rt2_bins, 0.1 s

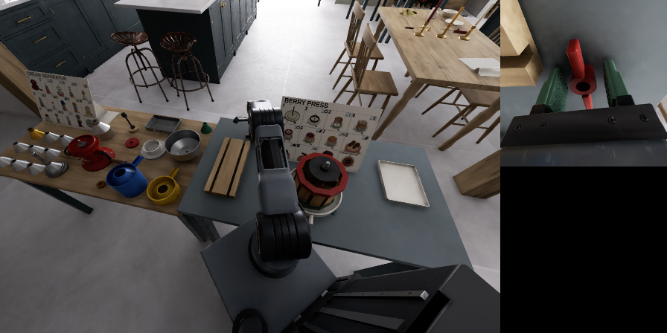R 589 -287 779, 0 0 -100, 80 -60 0, 50. Base. Camera 0 127 1522, 48 -31 -82, -55 -84 0

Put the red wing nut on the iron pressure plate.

0 128 128 128 128 127 128 228 128 128 128
